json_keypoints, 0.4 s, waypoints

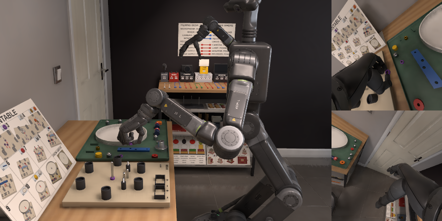R 305 -330 353, 0 0 -100, 100 0 0, 96, tips 15 -12 123, 21 106 124, 4 106 125, -13 107 122, -28 104 102. L 417 403 75, 0 0 -100, -93 -36 0, 3, tips 18 -33 106, 18 -59 108, 7 -45 65, -10 -42 58, -21 -41 53. Base. Camera 40 1368 524, 23 -93 -28, -97 -24 1
{"right": {"points": [304.6, -330.2, 473.1, 246.9, -330.3, 353.0, 362.9, -330.2, 353.3], "thumb": [15.0, -12.0, 123.1], "index": [21.1, 105.6, 124.2], "middle": [4.0, 106.2, 125.3], "ring": [-12.5, 106.7, 121.6], "little": [-28.2, 104.4, 102.2]}, "left": {"points": [416.7, 402.9, 194.6, 406.2, 398.7, 74.5, 428.0, 407.1, 74.6], "thumb": [17.7, -33.3, 106.2], "index": [18.2, -58.6, 107.8], "middle": [6.5, -44.7, 64.8], "ring": [-9.9, -42.5, 57.6], "little": [-21.4, -41.0, 52.5]}, "base": [0.0, 0.0, 0.000]}

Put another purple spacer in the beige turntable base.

{"right": {"points": [304.8, -329.8, 473.1, 246.7, -329.9, 353.2, 362.7, -329.8, 353.1]}, "left": {"points": [388.3, 471.8, 209.4, 380.0, 466.2, 89.4, 396.6, 477.4, 89.4], "thumb": [18.3, -35.6, 105.2], "index": [18.8, -54.6, 105.8], "middle": [6.5, -44.7, 65.6], "ring": [-10.0, -42.6, 57.3], "little": [-21.1, -41.0, 52.5]}, "base": [0.0, 0.5, 0.000]}
